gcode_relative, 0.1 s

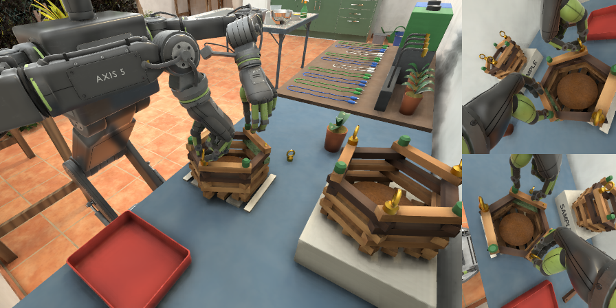R 466 -64 151, -25 -24 -94, 70 62 -35, 2, tips 15 35 123, 24 53 126, 5 51 124, -10 42 56, -22 42 51. L 486 106 147, -1 0 -100, -83 56 1, 34, tips 15 -22 125, 24 -71 125, 6 -71 125, -10 -40 66, -21 -39 59. Base. Camera 758 -378 482, -46 64 -62, 83 56 -3

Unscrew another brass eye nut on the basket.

T1 G91 G1 X-1.0 Y0.7 Z0.0 A0.1 B0.1 C12.8 S0.0
T2 G91 G1 X0.0 Y0.0 Z0.0 A0.0 B0.0 C0.0 S18.8
